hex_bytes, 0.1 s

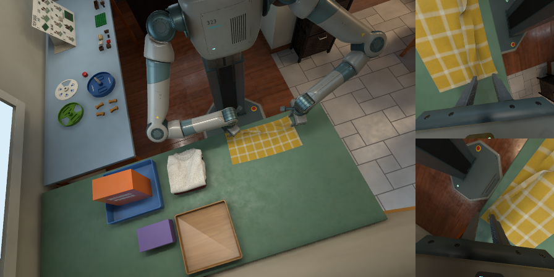R -77 1215 533, -10 99 12, 64 16 -75, 32. L 283 1209 579, -2 99 16, -13 -16 98, 44. Base. Camera 1244, -15 91 38, 99 16 0

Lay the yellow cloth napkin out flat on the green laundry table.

7F880A804800800800CEA8027E87F4800800800B30800800800
